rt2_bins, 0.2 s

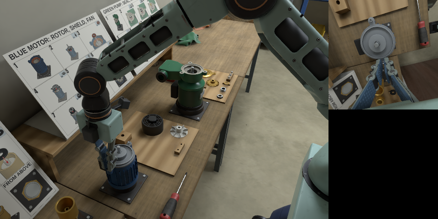R 565 205 154, 1 0 -100, -99 -12 -1, 7. Camera 167 527 719, 43 -67 -61, -84 -54 -1

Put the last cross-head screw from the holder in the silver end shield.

0 128 128 128 128 128 128 254
